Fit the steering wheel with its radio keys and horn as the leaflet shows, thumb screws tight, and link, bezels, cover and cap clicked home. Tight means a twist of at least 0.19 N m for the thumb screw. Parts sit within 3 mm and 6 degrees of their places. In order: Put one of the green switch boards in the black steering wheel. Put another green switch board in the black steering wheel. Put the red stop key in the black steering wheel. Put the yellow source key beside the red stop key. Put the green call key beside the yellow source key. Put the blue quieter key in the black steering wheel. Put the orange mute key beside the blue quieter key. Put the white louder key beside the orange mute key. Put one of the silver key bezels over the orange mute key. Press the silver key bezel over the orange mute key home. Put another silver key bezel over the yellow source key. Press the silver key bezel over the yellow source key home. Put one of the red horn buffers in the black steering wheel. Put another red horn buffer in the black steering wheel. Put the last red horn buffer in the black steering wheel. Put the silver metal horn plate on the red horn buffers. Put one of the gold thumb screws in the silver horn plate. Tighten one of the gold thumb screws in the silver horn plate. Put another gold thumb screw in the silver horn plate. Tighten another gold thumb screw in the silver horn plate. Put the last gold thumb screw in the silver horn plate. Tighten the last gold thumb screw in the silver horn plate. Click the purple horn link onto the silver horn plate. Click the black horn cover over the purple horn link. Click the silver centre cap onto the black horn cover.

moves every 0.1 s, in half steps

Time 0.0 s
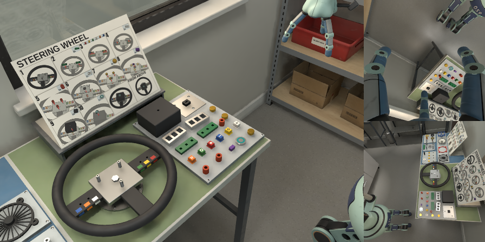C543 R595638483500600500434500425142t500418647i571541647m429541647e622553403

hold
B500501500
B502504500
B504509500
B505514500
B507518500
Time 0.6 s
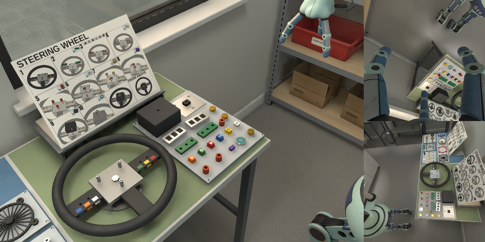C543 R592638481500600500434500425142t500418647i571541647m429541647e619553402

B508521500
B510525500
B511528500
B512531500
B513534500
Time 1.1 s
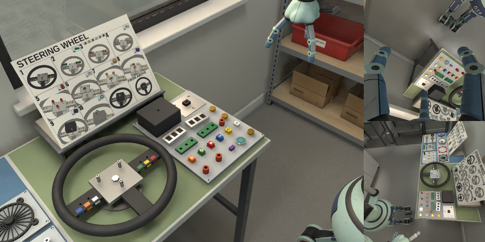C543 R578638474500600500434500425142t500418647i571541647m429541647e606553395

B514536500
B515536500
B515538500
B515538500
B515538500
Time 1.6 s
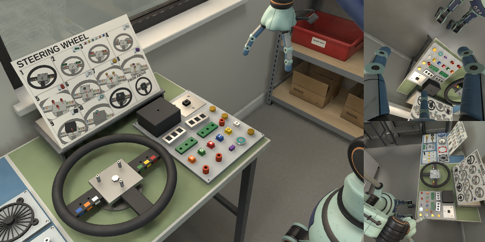C543 R559638464500600500434500425142t500418647i571541647m429541647e586553385

B514537500
B514536500
B514534500
B513532500
B512530500
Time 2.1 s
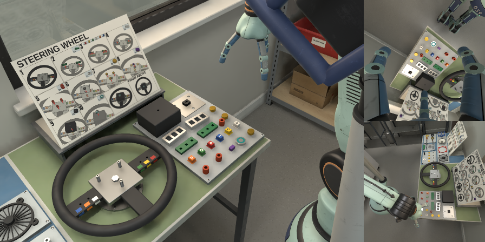C543 R541638455500600500434500425142t500418647i571541647m429541647e568553376

B510527500
B509523500
B508520500
B506516500
B504511500
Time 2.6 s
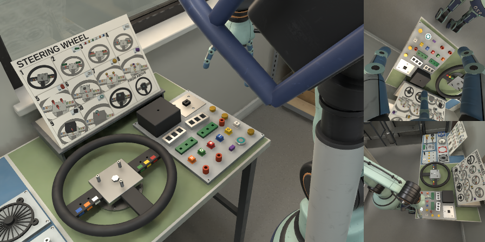C543 R529638449500600500434500425142t500418647i571541647m429541647e557553370

B503507500
hold
hold
hold
hold
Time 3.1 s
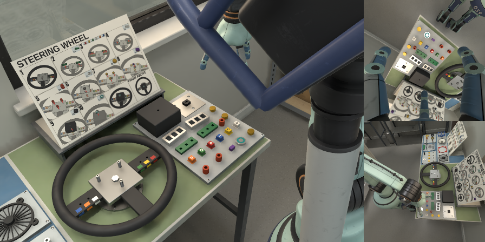C543 R528638448500600500434500425142t500418647i571541647m429541647e555553369

hold
hold
R497504500500502500500
R496506498500506500500t500501500i499500500m501500500
R493512498500512500500t500507502i491495503m509495503
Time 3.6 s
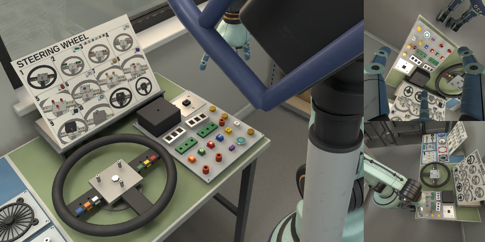C543 R527639448500600500433500426142t500418647i571541647m429541647e555553369

R489518497500516500500t500504500i496498500m504498500
R483524497500520500500t500505501i493496502m507496502
R480528496500526500500t500513503i484490504m516490504
R476530495500530500500t500502499i499499498m501499498
R475534493500534500500t500500498i502501497m498501497
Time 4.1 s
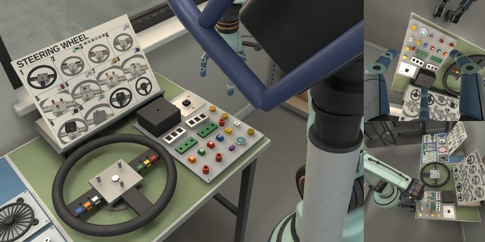C543 R523645447500600500420500440120t500430649i558533650m442533650e553554371

R475538493500534500500t500497497i506504496m494504496
R476538495501534501500t500502499i500500498m500500498
R475536493501534501500t500505500i497498500m503498500
R475536493499534501500t500507500i496498500m504498500
R475536493499532501500i496498500m504498500
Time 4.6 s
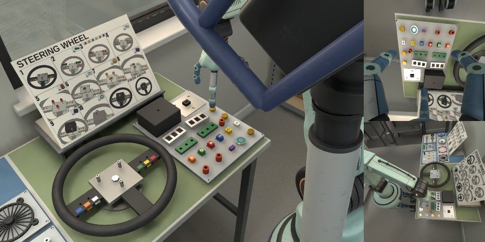C543 R516655446500600500405500469122t500431647i560534647m440534647e550556375

R476536495500532500500t500509500i496498500m504498500
R475536493500534500500i496498500m504498500
R473538492501534501500t500507500i496497500m504497500
R475538493501534501500t500505500i496497500m504497500
R473536495500534500500t500506500i491495500m509495500
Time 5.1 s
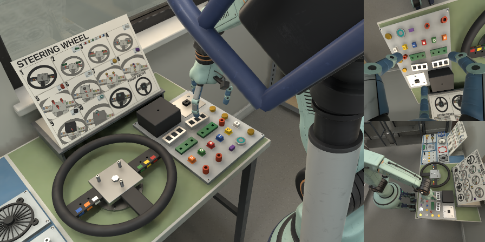C543 R509666444500600500400500503104t500442647i553531647m447531647e546558379

R475536496500534500500t500505500i495498500m505498500
R473536495500534500500t500506500i492495500m508495500
R475536493500534500500t500505500i496497500m504497500
R475536493501534501500t500505500i496497500m504497500
R475538493501532501500t500505500i496498500m505498500
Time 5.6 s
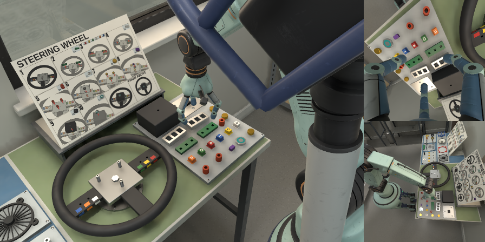C543 R502675442501600500405501532086t500450647i545526647m455526647e541562384

R473536495499532501500t500504500i495498500m505498500
R473536495499534501500t500504500i495498500m505498500
R476536495501534501500t500505500i496498500m504497500
R478534494501530501500t500505500i496497500m504497500
R482528495500526500500t500505500i496497500m504497500
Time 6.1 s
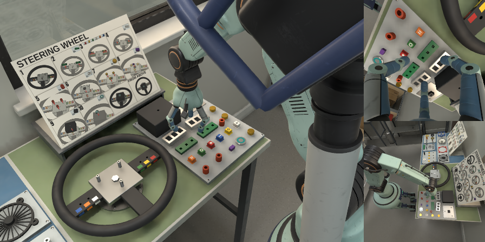C543 R495685441500600500421500561072t500458647i539523647m461522647e535566388

R483524497500522500500t500505500i496497500m504498500
R487518498500516500500i496498500m504498500
R492512497500510500500i496498500m504498500
R496506498500506500500t500507498i491495498m509495498
Rt500501500i498499500m502499500
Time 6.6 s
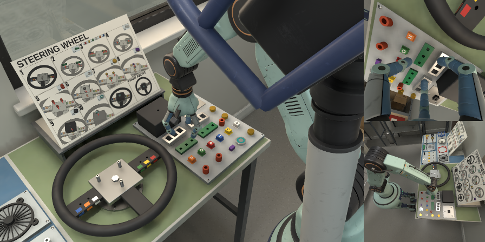C543 R492690440501600500430500572058t500464646i532519646m468519646e532568390

Rt500499500
hold
hold
R500508500
R499518501501502501500t500498500i502501500m498501500
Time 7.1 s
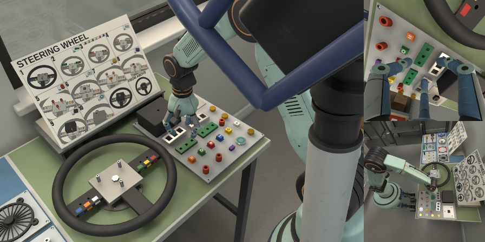C543 R492690440500600500431500572058t500463646i532518647m468518647e532569391

R499530501
R499540501499500501500i501501500
R499544501499500501500
R499544501
R500540500
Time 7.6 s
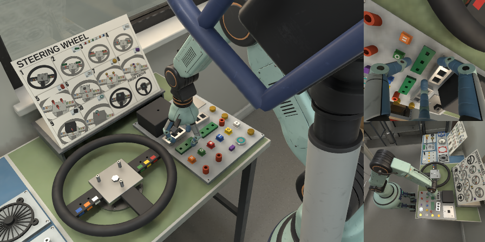C543 R491701441500600500431500573061t500461646i533519647m466519647e528573395

R500534500
R499522501
R499512501
hold
hold
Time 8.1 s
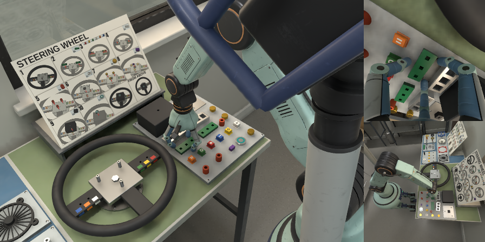C543 R491706441499600500431500573061t500461646i533519647m466519647e526576398

hold
hold
R500502500
hold
R501504499
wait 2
R500504500499500499500
hold
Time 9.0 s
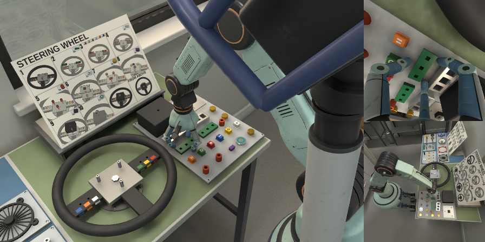C543 R491706441499600500431499573062t500461646i533520647m467520646e526576398

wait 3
Ri501499500
hold
hold
Rt500504500i496498500m503498500
Rm504498500
Rt500504500
Rt500504500i496498500m504498500
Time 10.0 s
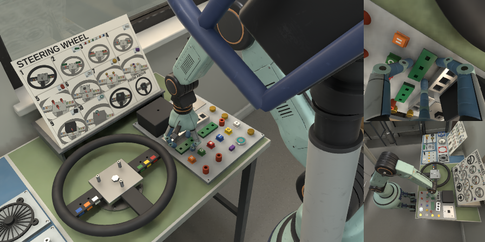C543 R491706441500600500431500573055t500465646i531518646m469518646e526576398

Rt500504500i496498500m504498500
Rt500504500i501500500
Rt500504500m503498500
Rt500504500m503498500
Rt500504500
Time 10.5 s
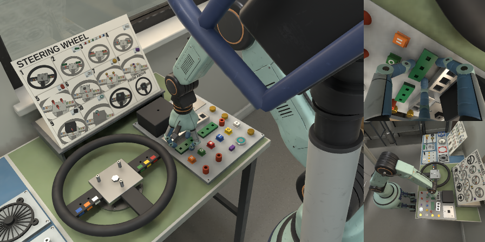C543 R491706441500600500431500573048t500470647i530517646m473516646e526576398

Rt500501500i498499500m501499500
Rt500505498i492496498m506496498
Rt500509496i487493496m511493496
R500500500t500511496i488493496m513492495
R500498500t500512496i492493497m510492496
R500492500i496493499m506492498
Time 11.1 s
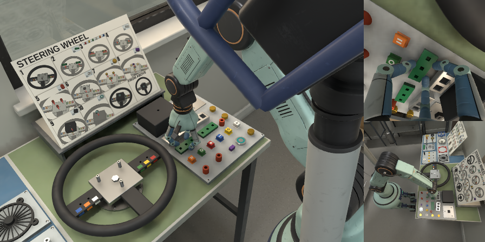C543 R491706441500600500431500573036t500472646i521515644m481514644e526576398

R500488500t500513496i498493499m502492499
R500486500t500512497i498492499m502491499
R500486500
R500486500i499491498m502490497
R500484500
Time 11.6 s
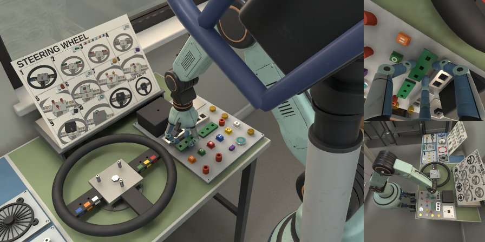C543 R491703441500600500431500573036t500471647i521514645m481514645e527574396

R500484500t500512495i500492498m501490497
R500484500i493495497m506494497
R500486500
R500490500
R500494500t500512496i496493498
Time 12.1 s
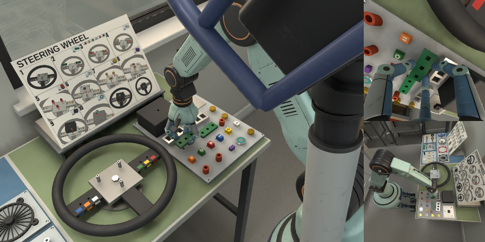C543 R491699441500600500431500573034t500471646i519514644m482514644e529572395

hold
hold
R497494500m504491497
R494484497499500499500
R492472494497500497500
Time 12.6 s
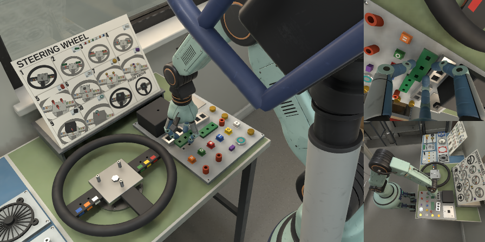C543 R491698440500600500431500573034t500471646i519514644m482514644e529572394

R486460491497500497500
R482448489496500496500
R475442485495502494500
R465446478493502496500i498493498m504491497
R455454466493500496500
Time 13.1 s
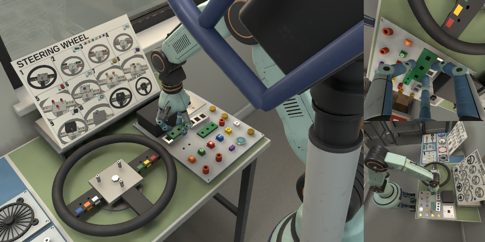C543 R485684436504600495432506573034t500471646i519514644m482514644e530568389

R445472456
R435488448
R431496444
R431500444
R431502444
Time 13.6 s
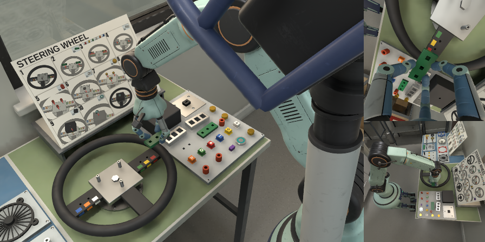C543 R468680423506600494432508573034t500471646i519514644m482514644e524570384

R430502442t500512496i499493498m503491497
R430500442
R430500439
R433500442
R430500442
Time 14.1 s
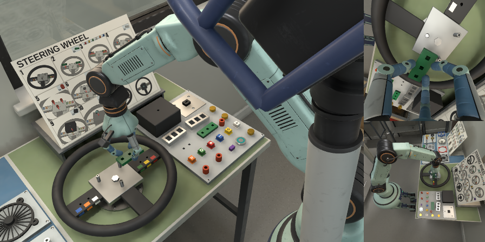C543 R449680407506600494432508573034t500471647i519513644m482514644e514574379

R430500445
R433500445
R433502442
R433502442i500493499m502490497
R430504442
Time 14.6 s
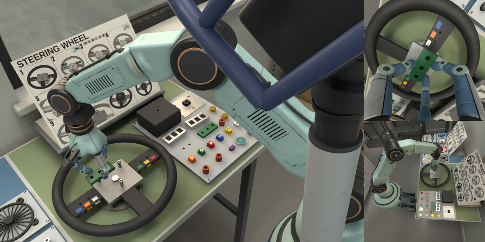C543 R433680393506600494432508573034t500471647i519513644m482514644e503582374

R437508447
R455522460
R473536476
R486542488
R493538496
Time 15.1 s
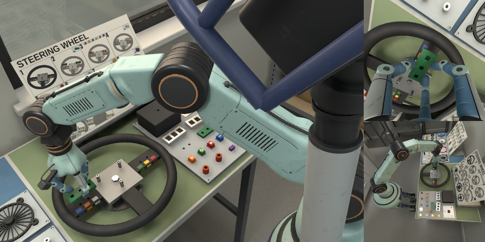C543 R420687382506600494432508573034t500471647i520513644m482513644e495591370

R499528499
R500518500
R500508500
hold
hold
Ri500494499m501489498
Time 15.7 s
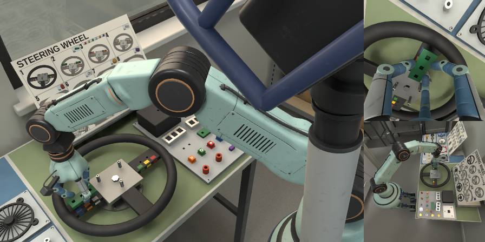C543 R420691382505600494432508573034t500471647i520513644m482513644e494593370

hold
hold
hold
R500502500
R499506501501500501500
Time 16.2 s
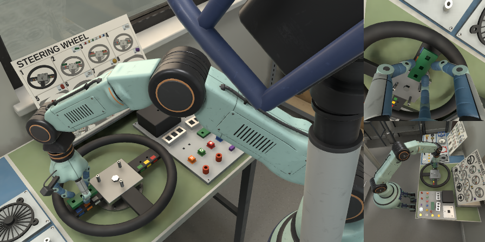C543 R419692382505600494432508573034t500470647i520513644m482513644e494593370

R499508501i501493499
R500508500
R500508500
R499506501501500501500
hold
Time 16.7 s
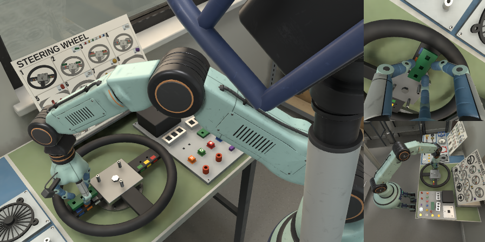C543 R419694382504600495432507573034t500470647i520513644m482513644e493593370

hold
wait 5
R501502501i502493500m501491498
R501504501
R501504501
R500504500
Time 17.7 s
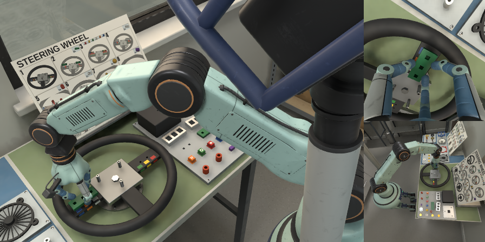C543 R419694382504600495432506573034t500470647i520513645m482513644e493593371

R500504500
R500506500
R500506500
R500504500
R500502500
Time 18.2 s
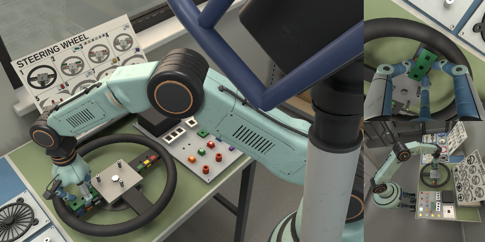C543 R419695382504600495432506573034t500470647i520513645m482513644e493594371

hold
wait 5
R500502500
hold
R500504500
hold
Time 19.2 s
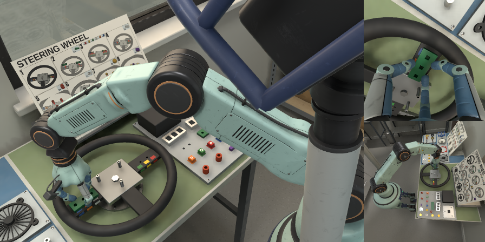C543 R419696382504600495432506573034t500470647i520513645m482513644e493594371

R500502500
R500502500
hold
hold
R500502500
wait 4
Rt500507498i500497499m501496499
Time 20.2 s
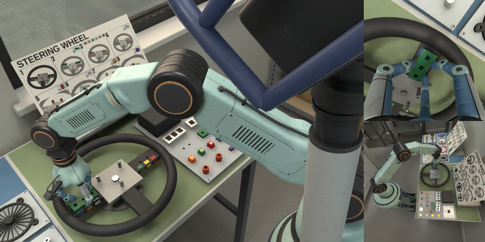C543 R419696382504600495432506573034t500470647i520513644m482513644e493594371

Rt500501500i499500500m501500500
Rt500498500i502501500m498501500
Rt500496500i504502501m496502501
Rt500492499i511505501m489505501
Rt500492499i514506502m485506502
